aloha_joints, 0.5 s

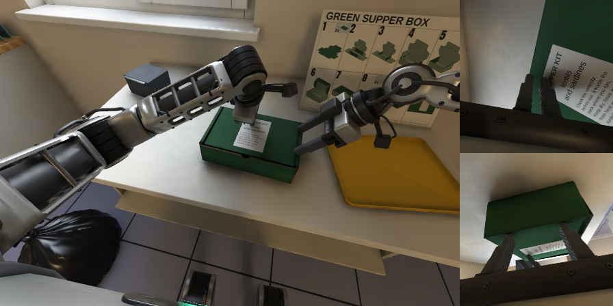R joints 97 50 -110 102 -64 45 -42, 463 -109 91, 9 59 -80, -99 15 0, 71. L joints 59 15 -60 96 33 -93 -37, 536 23 94, 53 -8 -84, -83 13 -54, 12. Torso joints 360. Base. Camera 114 13 427, 63 11 -77, 17 -99 0
[1.035, 0.267, -1.047, 1.682, 0.581, -1.616, -0.648, 0.11, 1.694, 0.868, -1.913, 1.785, -1.117, 0.788, -0.739, 0.64, 0.360, 0.000, 0.000, 0.000]

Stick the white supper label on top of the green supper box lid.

[1.023, 0.195, -1.086, 1.707, 0.538, -1.669, -0.573, 0.11, 1.684, 0.858, -1.925, 1.775, -1.130, 0.782, -0.737, 0.64, 0.359, 0.000, 0.000, 0.000]
